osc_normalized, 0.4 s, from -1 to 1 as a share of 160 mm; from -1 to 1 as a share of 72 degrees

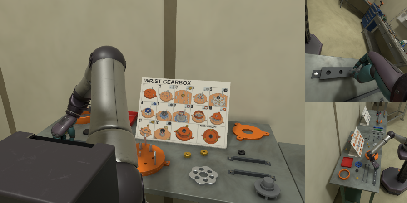R 436 397 63, 0 0 -100, -88 47 0, 0, tips 15 35 124, 16 57 125, 7 44 68, -9 40 60, -21 40 54. Base. Camera -259 -172 586, 89 26 -36, 28 -96 -1

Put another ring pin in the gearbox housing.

[0.218, -0.463, 0.100, 0.001, -0.001, 0.046, 1.00, 0.000, 0.000, 0.000, 0.000, 0.000, 0.000, 0.001, 0.001, -0.026, 0.001, 0.005, -0.011, -0.003, 0.003, -0.013, 0.000, 0.000, 0.000]
